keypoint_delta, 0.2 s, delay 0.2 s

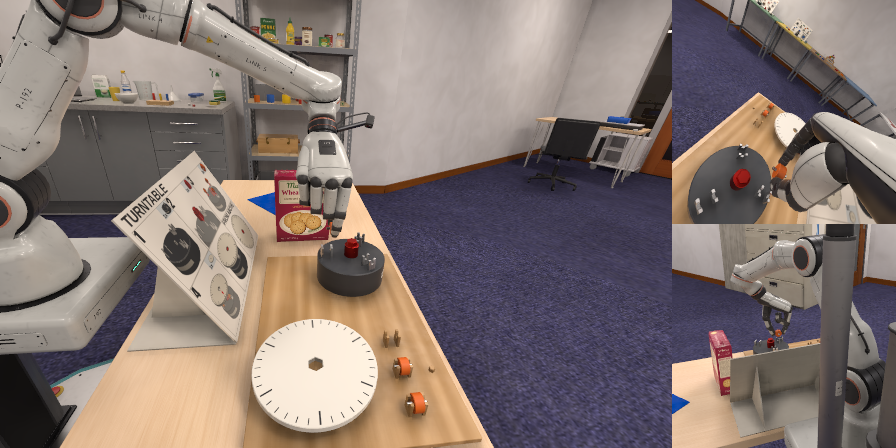R 10 301 603, 1 100 -1, 13 -1 -99, 11, tips 22 44 176, 22 88 178, 10 64 89, -14 60 80, -31 59 73. Base. Camera 1208, 2 45 89, 100 -5 0

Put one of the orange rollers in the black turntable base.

R488524520498499490495500512t501508498i501491498m500500500r500500500l501500500 B500500500
